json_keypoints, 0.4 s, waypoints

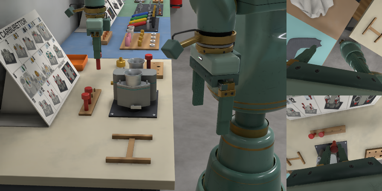R 476 -172 163, -1 0 -100, -21 -98 0, 23. L 335 430 222, 0 0 -100, 0 -100 0, 110. Base. Camera 590 1008 529, -20 -89 -40, -98 22 -1
{"right": {"points": [476.8, -171.7, 282.8, 480.7, -150.8, 162.7, 471.6, -193.2, 162.9]}, "left": {"points": [335.0, 430.2, 341.9, 335.0, 365.2, 221.9, 335.0, 495.2, 221.9]}, "base": [0.0, 0.0, 0.000]}

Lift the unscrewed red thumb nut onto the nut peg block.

{"right": {"points": [502.2, -172.4, 246.8, 511.6, -156.8, 126.8, 492.4, -188.5, 126.9]}, "left": {"points": [335.3, 430.5, 341.7, 335.2, 365.4, 221.7, 335.3, 495.4, 221.6]}}
